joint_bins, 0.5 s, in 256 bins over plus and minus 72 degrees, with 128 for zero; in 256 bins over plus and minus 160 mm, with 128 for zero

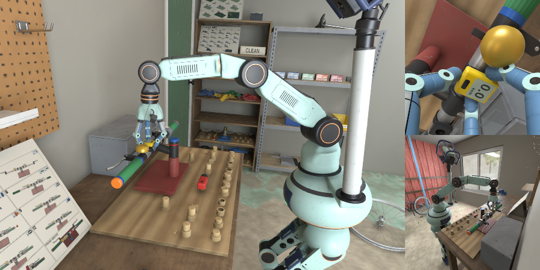R joints -19 43 46 -2 81 20, 604 213 1061, 2 2 -100, 100 -1 2, 34, tips 0 -23 145, 23 13 145, -22 11 145. Torso joints 266. Base. Camera 283 1038 1410, 14 -93 -34, -98 -17 5

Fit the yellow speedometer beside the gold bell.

128 125 128 128 131 129 110 128 116 129 140 136 130 119 134 129 128 128 128 128
